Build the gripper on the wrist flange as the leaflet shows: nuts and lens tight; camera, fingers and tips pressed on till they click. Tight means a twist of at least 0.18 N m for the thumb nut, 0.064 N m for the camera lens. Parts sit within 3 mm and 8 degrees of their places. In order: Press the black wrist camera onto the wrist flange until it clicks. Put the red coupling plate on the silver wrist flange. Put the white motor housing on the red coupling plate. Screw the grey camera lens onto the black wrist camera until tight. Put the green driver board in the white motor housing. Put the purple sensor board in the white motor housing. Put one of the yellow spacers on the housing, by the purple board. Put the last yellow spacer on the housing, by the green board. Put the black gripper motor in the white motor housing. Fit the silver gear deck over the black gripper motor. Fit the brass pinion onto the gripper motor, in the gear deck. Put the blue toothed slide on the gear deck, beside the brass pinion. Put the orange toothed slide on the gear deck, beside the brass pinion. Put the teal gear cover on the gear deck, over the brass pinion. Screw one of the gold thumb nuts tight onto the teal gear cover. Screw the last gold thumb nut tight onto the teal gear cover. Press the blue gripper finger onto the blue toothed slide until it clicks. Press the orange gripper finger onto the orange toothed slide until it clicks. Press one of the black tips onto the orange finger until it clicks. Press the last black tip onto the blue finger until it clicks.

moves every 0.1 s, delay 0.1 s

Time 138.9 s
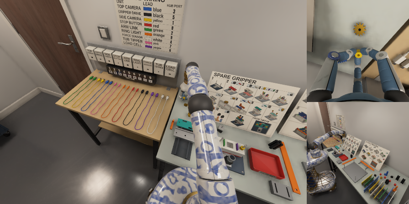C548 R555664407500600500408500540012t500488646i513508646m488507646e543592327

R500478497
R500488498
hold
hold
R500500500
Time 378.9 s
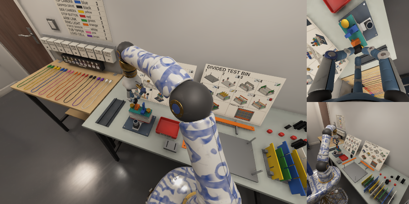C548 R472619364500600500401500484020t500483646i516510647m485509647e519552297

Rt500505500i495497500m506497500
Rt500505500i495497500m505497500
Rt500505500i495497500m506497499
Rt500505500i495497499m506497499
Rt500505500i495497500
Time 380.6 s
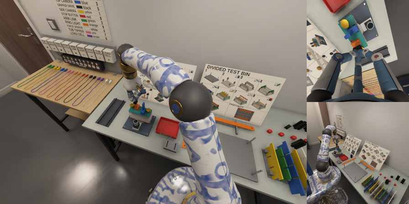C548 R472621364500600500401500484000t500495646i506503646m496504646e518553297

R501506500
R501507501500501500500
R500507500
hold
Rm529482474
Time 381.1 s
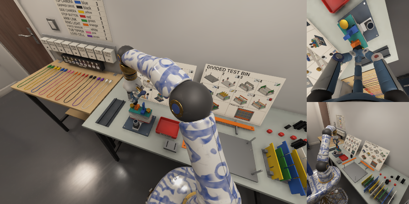C548 R472622364500600500401500485000t500495646i506503646m496504646e518553297

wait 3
R501505501
R501500501
R501493500
R500483500
R500477499
R500485500
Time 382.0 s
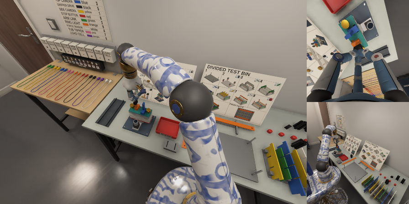C548 R473619364500600500401500485000t500495646i506503646m495504646e519552297

R500495500
hold
hold
hold
B500494500
B500484500
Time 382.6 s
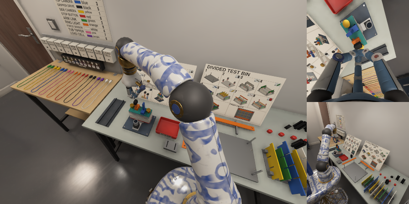C548 R472615364500600500401500485000t500495646i506503646m495504646e518552296

B500472500
B500462500
B499452500
B499445499
B500441499
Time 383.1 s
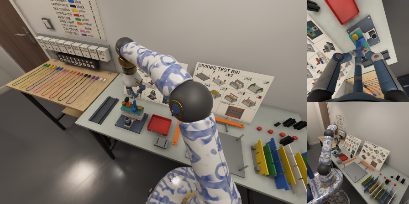C548 R473615364501600500401501485000t500495646i506503646m495504646e519552296

B500439500
B499440500
B499443500
B500448500
B500455499
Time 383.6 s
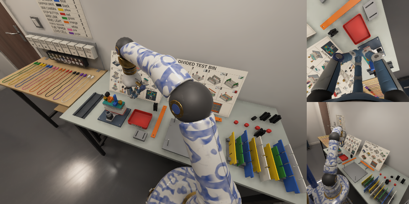C548 R472615364500600500401500485000t500495646i506503646m495504646e519552297

B499465499
B499476500
B500488500
hold
hold
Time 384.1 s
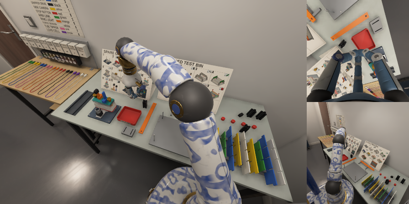C548 R472615364500600500401500485000t500495646i506503646m495504646e518552297

hold
hold
hold
R517500500
R536500501500501500500t500518488i476486481m524485480
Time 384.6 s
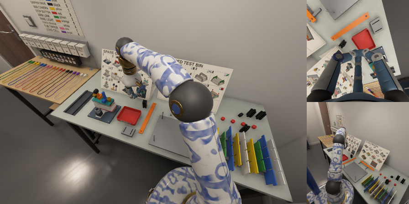C548 R472615364500600500401500485000t500495646i506503646m495504646e519552296

R548499502500502500500t500501496i493496493m506496493
R552499502500503500500t500485500i511507499m488506499
R554499501500504500500i515510501m484509501
R554499501499506500500t500485502i514509502m485509502
R553500502499507499500t500492501
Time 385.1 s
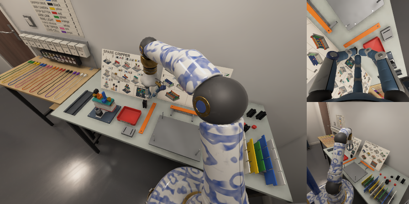C548 R497615364500600501401500489015t500483646i513508645m487507645e531544290

R554500502500508499500
R554499501500508499500
R554500501500508500500
R554500502500508500500
R555500502499508499500
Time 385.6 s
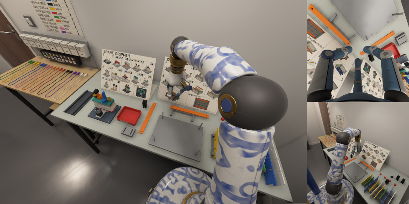C548 R526615365500600500400500504034t500475647i521513646m478513647e541541285

R554499502499508499500
R553499502500509500500
R554500501500509500500
R554501501500508499500
R553502502500508499500
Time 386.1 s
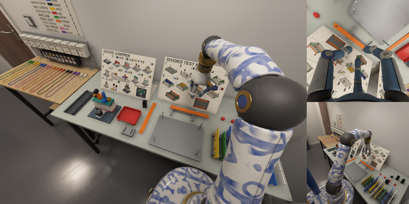C548 R556615366499600500402499519034t500475647i521513646m478513647e549541286

R553504502500508499500
R552511501500508499500
R551516501500508500500
R548522502500508500500
R547526502500509499500
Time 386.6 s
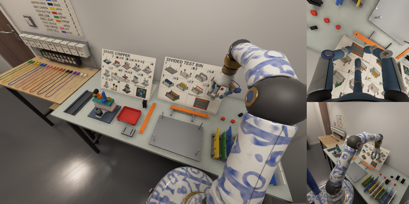C548 R585619367500600499406500534034t500475647i521513646m478513647e559546291

R545529501501508499500
R545529501501508499500
R545529501501508499500
R545530502500508500500
R544530502500507500500e521527516
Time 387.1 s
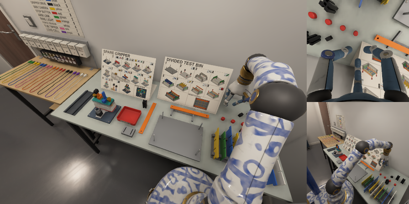C548 R610635367500600499412500548034t500475647i521513646m478513647e571555298

R544530502501506499500e522529514
R544530502501504499500e525532511
R543530502501503499500
R535529502
R526526501
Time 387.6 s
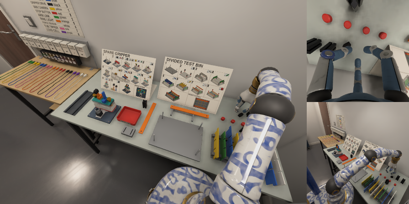C548 R634651368500600499418500557034t500475647i521513646m478513647e585573306

R514516501
hold
hold
hold
hold
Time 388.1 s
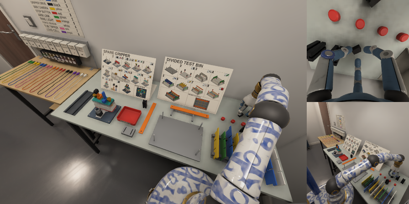C548 R641659369500600500418500557034t500475647i521513646m478513647e590581307

hold
hold
R501508501500502500500
R501515502499504500500
R501516502
R500511501
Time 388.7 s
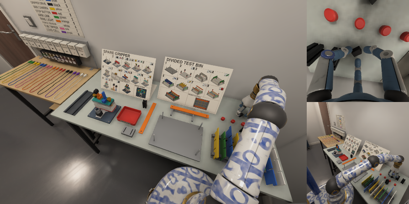C548 R641663369500600499420501560034t500475647i521513646m478513647e590583308

R500506500
hold
hold
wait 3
R501499499
hold
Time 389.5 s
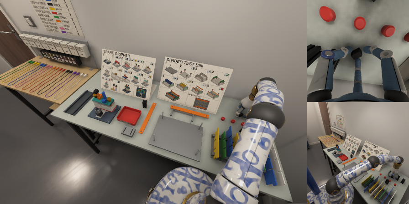C548 R641665369500600499420501560034t500475647i521513646m478513647e590585308

hold
hold
Rt500509500i493496500m508496500
hold
Ri493496500m507496500
hold
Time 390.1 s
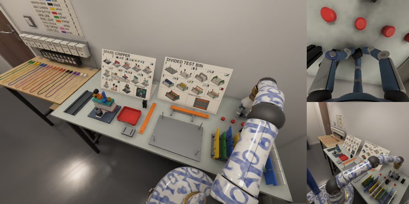C548 R642665369500600499420501560020t500483647i516509647m484510647e590585308

Rt500502499m503497499
Rt500503499i497498499m504496498
Rt500504499i497497499m506495498
Rt500505498i496497499m507494497
Rt500506498i496497499
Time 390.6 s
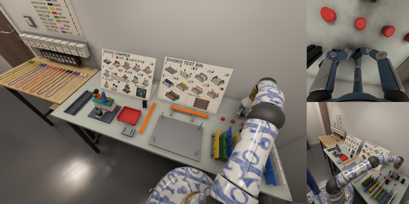C548 R642665369500600499420501560016t500484647i514508647m486508647e590585308

Rt500507497m507494495
hold
hold
R500495500
R499489498
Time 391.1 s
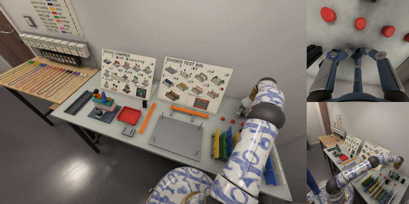C548 R642665369500600499420501560016t500484647i514507647m487508646e590585308

R497481493
R495476486
R491477474
R487482464
R487487464
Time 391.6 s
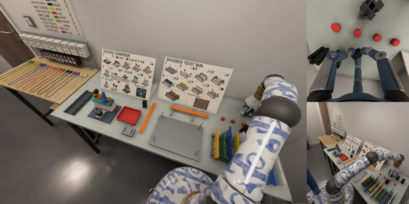C548 R638655361501600500420501560015t500484647i513507647m487508646e587572303

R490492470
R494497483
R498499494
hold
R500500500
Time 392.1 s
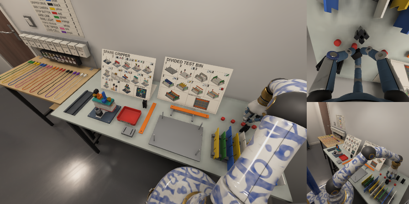C548 R635652350501600500420501560015t500484647i513507647m487508646e582559295

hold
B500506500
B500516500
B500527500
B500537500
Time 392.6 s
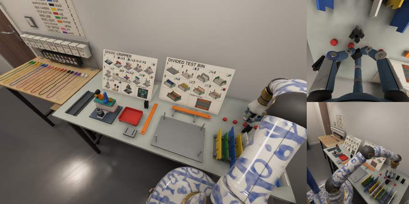C548 R635652350500600499420501560015t500484647i513507647m487508646e584559295

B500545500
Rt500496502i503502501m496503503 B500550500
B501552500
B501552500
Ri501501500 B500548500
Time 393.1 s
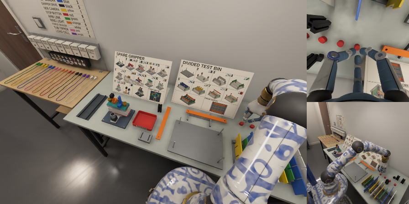C548 R635652350500600499420501560014t500485647i513507647m488507647e583559295

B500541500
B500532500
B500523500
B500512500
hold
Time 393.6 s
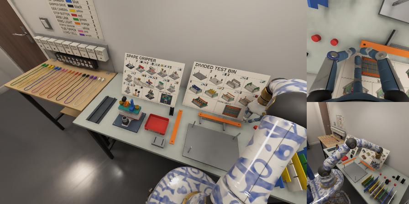C548 R635652350501600499420501560014t500485647i513507647m487507647e584559295

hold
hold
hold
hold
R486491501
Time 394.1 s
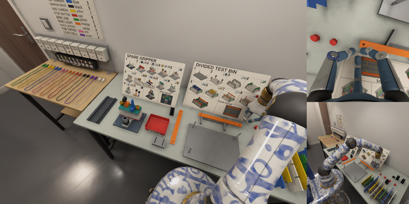C548 R635652350500600499420501560015t500485647i513507647m487507647e583559295

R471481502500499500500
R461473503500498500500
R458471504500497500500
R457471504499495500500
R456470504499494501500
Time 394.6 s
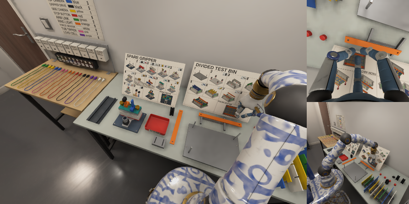C548 R617640352501600500418501557015t500485647i513507647m487507647e573550291

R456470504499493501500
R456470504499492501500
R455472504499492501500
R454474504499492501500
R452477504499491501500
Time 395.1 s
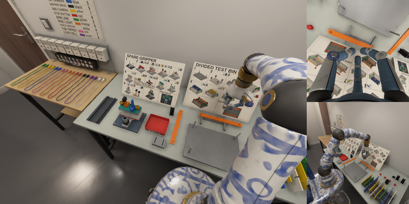C548 R593624354501600499411501545015t500485647i513507647m487507647e561542284

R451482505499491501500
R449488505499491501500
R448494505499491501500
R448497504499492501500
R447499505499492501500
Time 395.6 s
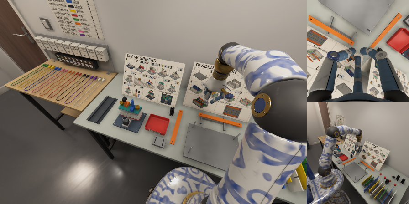C548 R565617357501600497404501529015t500485647i513507647m487507647e552538280

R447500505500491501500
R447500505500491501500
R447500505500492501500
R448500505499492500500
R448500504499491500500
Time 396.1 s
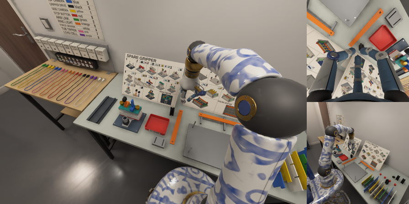C548 R536617359501600497401501514015t500485647i513507647m487507647e545539281

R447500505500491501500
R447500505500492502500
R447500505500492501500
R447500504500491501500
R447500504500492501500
